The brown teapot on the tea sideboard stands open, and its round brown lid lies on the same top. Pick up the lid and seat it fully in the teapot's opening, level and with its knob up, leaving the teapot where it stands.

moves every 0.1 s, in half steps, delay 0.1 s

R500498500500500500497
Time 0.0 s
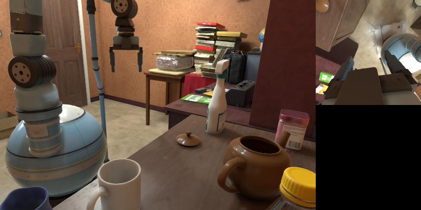C517 R471529446500600500402500481094e380407462

R505500496
R517502489500502500488
R536506474498504499500
R556512458497504501486
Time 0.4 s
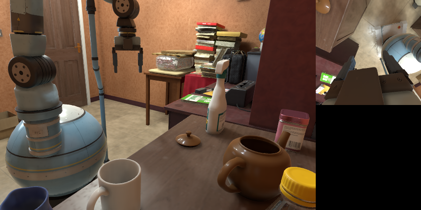C517 R476530442500600499402500482078e384408461

R572516444497506501500
R582518437496506499486
R586520434497506498500
R586522434497508498487
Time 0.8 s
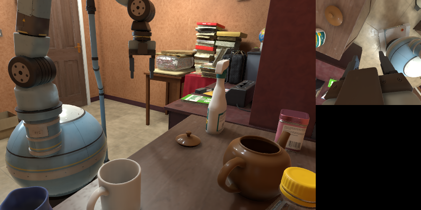C517 R494534429500600497401500487055e403412456

R586522434496508499500
R586524434496506499495
R586530434497506498500
R583534435495508497500
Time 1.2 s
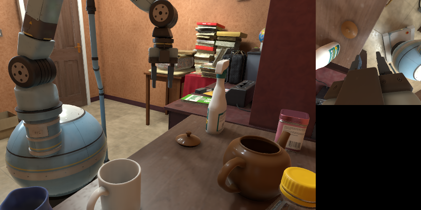C517 R510540416500600495400500491046e422420449

R579542437494508498500
R574550441496506499500
R562562449497506498500
R545570460497504498500
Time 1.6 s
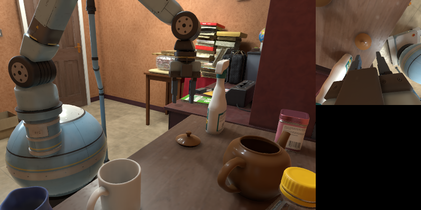C517 R525551403500600492400500497046e439432443

R528560475498502499500
R512542489
R502520497
R500508500
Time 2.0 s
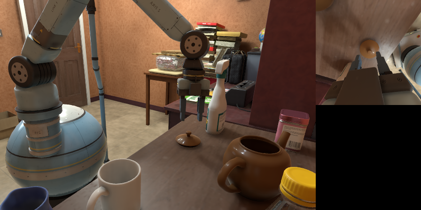C517 R529561400500600492400500498046e446438440

hold
hold
hold
hold
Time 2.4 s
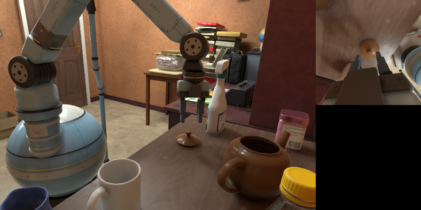C517 R529562400500600492400500498046e446438439

hold
R499494502
hold
hold
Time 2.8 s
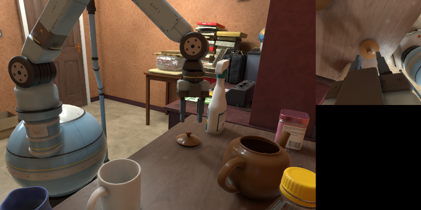C517 R529561400500600492400500498046e446438440

hold
R499504504
R499514509
R498528511
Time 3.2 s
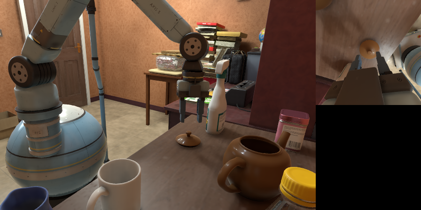C517 R529563401500600492400500498046e446438440

R496540509500500500497
R497542505
R499534502
R500526500
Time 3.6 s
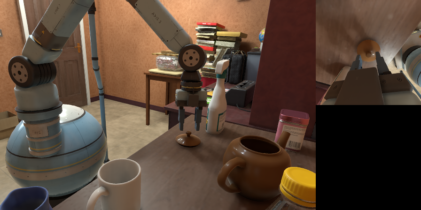C517 R529571401500600492400500498043e450441439

R500518500
R500508500
hold
R500498500500500500497
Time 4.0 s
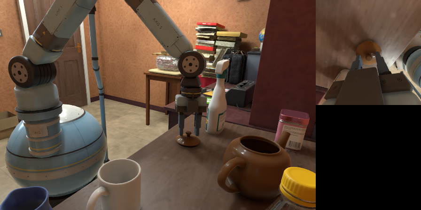C517 R529574401500600492400500498043e451443439

R500496500500500500460
R500496500500500500460
R499496502500500500464
hold
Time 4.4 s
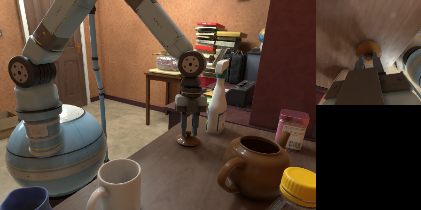C517 R529574401500600492400500498019e451443439

hold
hold
R500496500
R500486500
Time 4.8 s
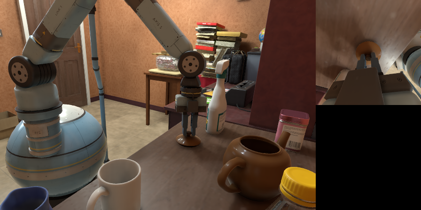C517 R529574401500600492400500498018e451443439

R500470500
R503446492
R507426478500502500500
R513418458500506500500
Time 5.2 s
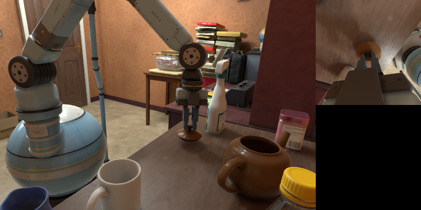C517 R529564399500600492400500498018e447439439

R518418440500508500500
R521424428500510500500
R524430423500510500500
R527436418497508501500
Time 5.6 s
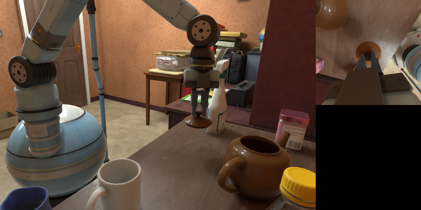C517 R535546382500600492400500506018e445439434

R527440415497508501500
R531450413500508500500
R536466409500508500500
R536484411500508500500
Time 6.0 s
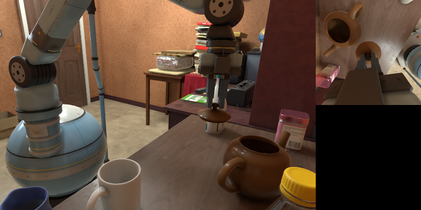C517 R541538365499600492401499511018e450447425

R531494423498508499500
R522500445
R514500468498502499500
R507500486500502500500
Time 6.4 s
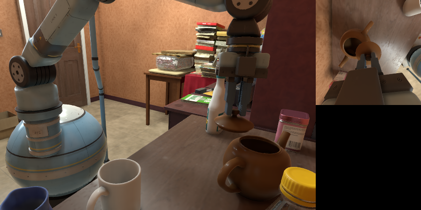C517 R546538353499600491401500515018e455457417

hold
R500496500
hold
hold
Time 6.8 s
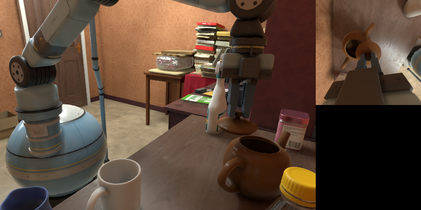C517 R546538352498600492401500515018e456458417

R508498498
R520498491
R536500485
R548502481
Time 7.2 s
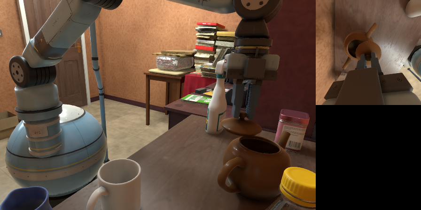C517 R550538350498600492401500515018e459463415

R547508483
R536512485
R522518493
R508524498
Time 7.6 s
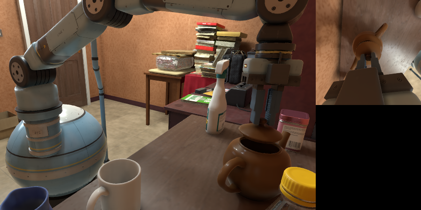C517 R558542347498600492401500515018e465476410

R502522501
R499518502
R499514502
R499512502
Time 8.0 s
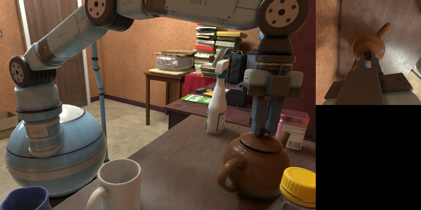C517 R558546347498600492401500515018e466477410

hold
hold
R500502500500500500522
hold
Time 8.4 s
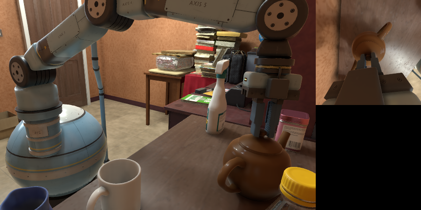C517 R558547347498600491401500515018e466477410

hold
hold
hold
hold
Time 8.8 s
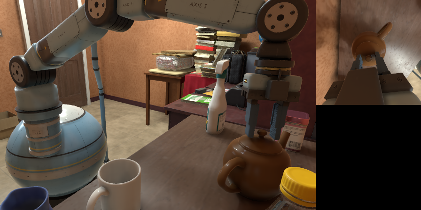C517 R558548347498600492401500515040e466477410

R499494502500500500506
R501486503
R499472504500500500513
R495448508
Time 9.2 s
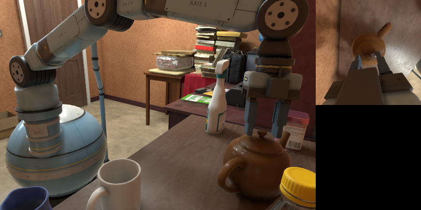C517 R558544347498600492401500515059e465476411

R488426514500500500512
R481420521
R476424522500500500503
R481442518
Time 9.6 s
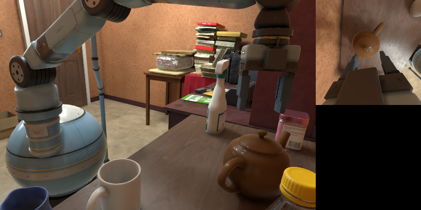C517 R555530351499600492401500515070e461467414

R488464511
R496484507500500500500
hold
hold
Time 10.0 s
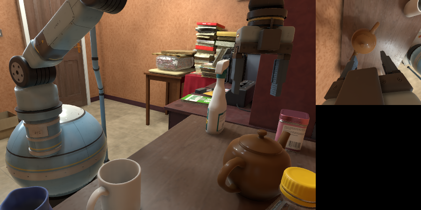C517 R553525352499600491401500515070e459463415

R500498500
hold
hold
R499496502
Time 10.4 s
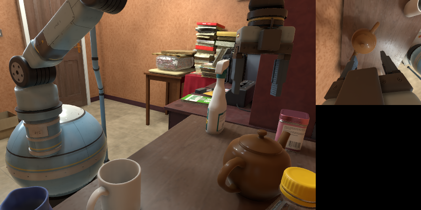C517 R553525352499600492401500515070e460463415

hold
hold
hold
hold
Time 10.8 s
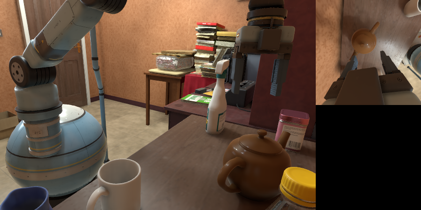C517 R553525352499600492401500515070e459463415

hold
hold
hold
hold
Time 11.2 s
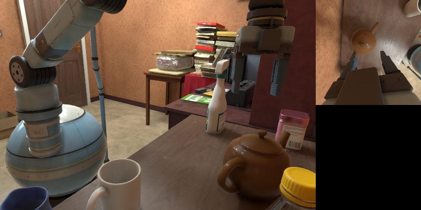C517 R553525352499600492401500515070e459463415

hold
hold
hold
hold
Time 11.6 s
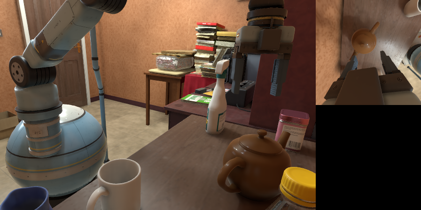C517 R553525352499600492401500515070e459463415

done
